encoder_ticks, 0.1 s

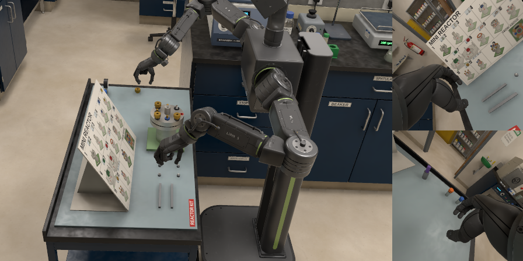R joints 114 57 -133 119 50 -54 85, 512 -247 144, -1 0 -100, 100 -10 -1, 35, tips 12 16 105, 20 63 106, 5 63 105, -8 34 55, -18 33 50. L joints 125 101 -122 132 65 -65 37, 408 371 207, 0 0 -100, -100 0 0, 33, tips 12 -17 104, 20 -62 106, 5 -62 105, -8 -34 55, -18 -33 50. Torso joints 730. Base. Camera 452 1534 1146, -8 -82 -57, -100 4 8
3344,2698,540,3406,2611,1436,3012,35,12,16,105,20,63,106,5,63,105,-8,34,55,-18,33,50,3466,3200,657,3554,2791,1311,2464,33,12,-17,104,20,-62,106,5,-62,105,-8,-34,55,-18,-33,50,730,0,0,2048

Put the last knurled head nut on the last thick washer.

3259,2803,576,3287,2669,1613,2692,35,12,16,105,20,63,105,5,63,105,-8,34,55,-17,33,50,3466,3199,657,3554,2791,1310,2464,32,12,-16,104,20,-62,106,5,-62,105,-9,-34,55,-18,-33,50,730,0,0,2048
